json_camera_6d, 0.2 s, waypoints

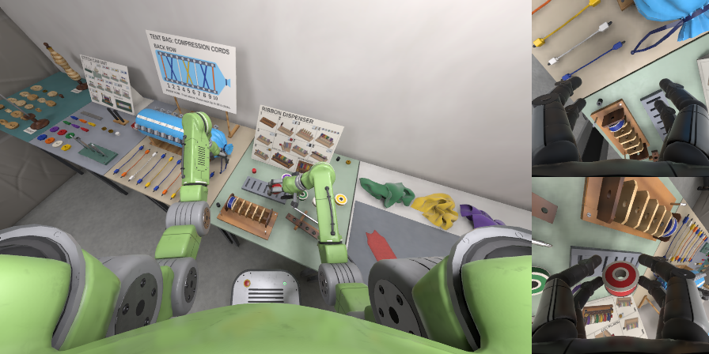R 50 65 780, -53 28 80, -84 -28 -46, 51, tips 18 -34 147, 18 33 146, -18 34 147, -18 -34 147. L -243 -53 811, -6 48 88, 80 -51 33, 110, tips 18 63 147, 18 -63 147, -18 -62 147, -18 63 147. Base. Head 0 57. Camera 823, 0 -54 -84
{"right": {"position": [0.050, 0.065, 0.780], "rotation": [-0.096, 0.916, -0.391, -0.842, -0.284, -0.459], "gripper": 0.051, "thumb": [0.018, -0.034, 0.147], "index": [0.018, 0.033, 0.146], "middle": [-0.018, 0.034, 0.147], "ring": [-0.018, -0.034, 0.147]}, "left": {"position": [-0.243, -0.053, 0.811], "rotation": [-0.600, -0.717, 0.353, 0.798, -0.507, 0.326], "gripper": 0.110, "thumb": [0.018, 0.063, 0.147], "index": [0.018, -0.063, 0.147], "middle": [-0.018, -0.062, 0.147], "ring": [-0.018, 0.063, 0.147]}, "base": [0.000, 0.000, 0.000], "head": [0.002, 0.999]}

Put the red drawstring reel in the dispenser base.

{"right": {"position": [0.031, 0.068, 0.777], "rotation": [0.042, 0.941, -0.336, -0.859, -0.138, -0.493], "gripper": 0.051, "thumb": [0.018, -0.034, 0.147], "index": [0.018, 0.034, 0.147], "middle": [-0.018, 0.026, 0.145], "ring": [-0.018, -0.024, 0.145]}, "left": {"position": [-0.243, -0.053, 0.811], "rotation": [-0.600, -0.718, 0.353, 0.798, -0.507, 0.326], "gripper": 0.110, "thumb": [0.018, 0.063, 0.147], "index": [0.018, -0.063, 0.147], "middle": [-0.018, -0.062, 0.147], "ring": [-0.018, 0.063, 0.147]}, "base": [0.000, 0.000, 0.000], "head": [-0.001, 0.999]}
